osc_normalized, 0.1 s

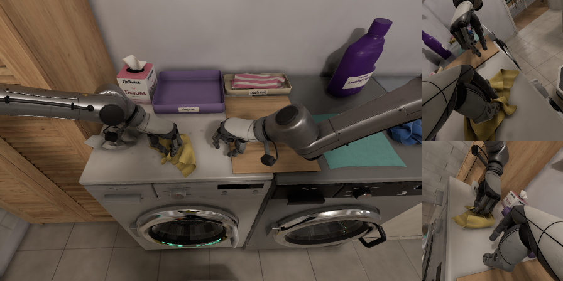R 518 -39 64, 13 21 -97, 52 82 25, 16, tips 15 28 134, 17 73 136, 7 47 80, -11 43 71. L 542 139 22, 0 -4 -100, -7 100 -4, 0, tips 18 -47 132, 24 -61 135, 7 -60 134, -11 -58 132. Base. Head 0 49. Camera 134 0 548, 66 0 -75, 0 -100 0

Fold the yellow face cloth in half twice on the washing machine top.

[0.000, 0.000, 0.000, 0.000, 0.000, 0.000, 0.69, 0.000, 0.000, 0.000, 0.000, 0.000, 0.000, 0.000, 0.000, 0.000, 0.000, 0.000, 0.000, 0.006, 0.008, 0.038, 0.000, 0.000, 0.000, 1.00, 0.006, 0.001, 0.001, 0.002, 0.008, -0.003, 0.000, 0.000, 0.000, 0.000, 0.000, 0.000, 0.000, 0.000, 0.000, 0.000, 0.000]
